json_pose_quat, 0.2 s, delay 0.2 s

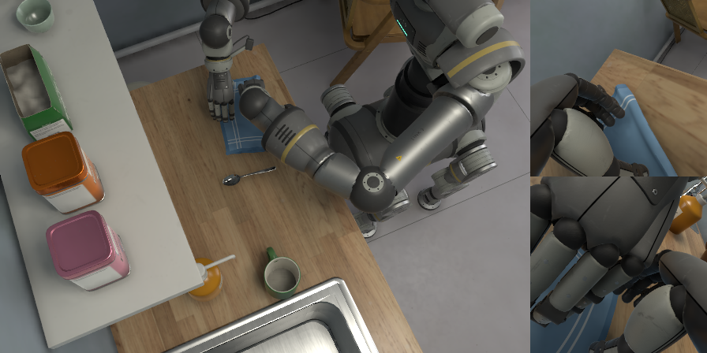R 601 -76 52, 0 1 -100, 31 95 1, 50, tips 12 8 104, 18 70 105, 4 71 106, -10 71 102, -23 73 92. L 529 -52 54, 0 -1 -100, 31 95 -1, 49, tips 13 -9 105, 17 -70 106, 3 -70 105, -11 -71 102, -22 -70 93. Camera 787 578 1275, -15 -34 -93, -92 40 0
{"right": {"position": [0.601, -0.076, 0.052], "rotation": [0.002, 0.158, 0.987, 0.006], "gripper": 0.050, "thumb": [0.012, 0.008, 0.104], "index": [0.018, 0.070, 0.105], "middle": [0.004, 0.071, 0.106], "ring": [-0.010, 0.071, 0.102], "little": [-0.023, 0.073, 0.092]}, "left": {"position": [0.529, -0.052, 0.054], "rotation": [0.000, -0.159, -0.987, 0.007], "gripper": 0.049, "thumb": [0.013, -0.009, 0.105], "index": [0.017, -0.070, 0.106], "middle": [0.003, -0.070, 0.105], "ring": [-0.011, -0.071, 0.102], "little": [-0.022, -0.070, 0.093]}}

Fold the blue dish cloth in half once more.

{"right": {"position": [0.602, -0.076, 0.038], "thumb": [0.013, 0.008, 0.104], "middle": [0.004, 0.070, 0.106]}, "left": {"position": [0.530, -0.051, 0.039], "rotation": [0.000, -0.158, -0.987, 0.007], "thumb": [0.013, -0.008, 0.105], "index": [0.018, -0.070, 0.106], "middle": [0.004, -0.071, 0.105], "little": [-0.023, -0.073, 0.092]}}
